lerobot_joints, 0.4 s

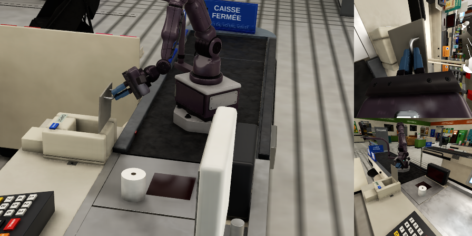R joints -12 26 13 128 58 -48 75, 438 69 228, 83 -29 -48, 36 -38 85, 8. Camera 1359 1662 987, -54 -73 -42, -82 58 4
{"j1.pos": -11.6, "j2.pos": 26.4, "j3.pos": 12.6, "j4.pos": 128.0, "j5.pos": 57.7, "j6.pos": -48.2, "j7.pos": 74.8, "grip.pos": 9}

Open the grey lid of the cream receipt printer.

{"j1.pos": -13.4, "j2.pos": 27.3, "j3.pos": 13.1, "j4.pos": 129.1, "j5.pos": 58.4, "j6.pos": -51.6, "j7.pos": 75.4, "grip.pos": 8}
